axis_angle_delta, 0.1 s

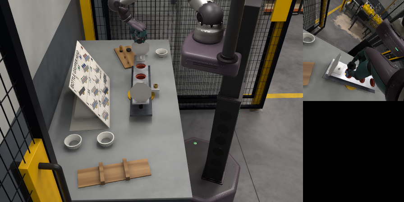R 437 -69 255, 0 0 -100, -96 -28 0, 15, tips 15 26 124, 15 67 125, 6 45 63, -10 43 56, -22 42 51. Base. Camera -146 1282 1033, 27 -72 -63, -93 -36 0

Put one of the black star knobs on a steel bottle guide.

position: -0.1 -0.7 -4.0; rotation: -0.06 0.16 0.99 1.0; gripper: 0.0; thumb: 0.2 1.4 -0.3; index: 0.2 -1.3 -0.4; middle: 0.0 0.0 0.0; ring: 0.0 0.0 0.0; little: 0.1 -0.1 0.0
base: 0.0 0.0 0.0
